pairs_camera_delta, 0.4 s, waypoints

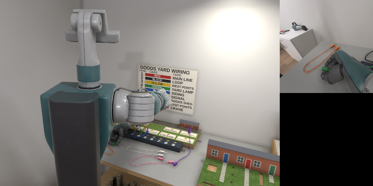R -153 292 1260, -18 88 -45, -97 -9 21, 13, tips 15 27 124, 15 66 125, 6 44 74, -10 40 66, -22 39 59. Camera 675, 2 -95 -30

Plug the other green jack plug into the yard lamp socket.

position x=+0 y=+0 z=+0 rotation rx=+0.0 ry=+0.0 rz=+0.1 grip=-7 thumb thumb_x=+0 thumb_y=+6 thumb_z=+0 index index_x=+0 index_y=-5 index_z=+0 middle middle_x=+0 middle_y=+0 middle_z=+1 ring ring_x=+0 ring_y=+0 ring_z=+1 little little_x=+0 little_y=+0 little_z=+0
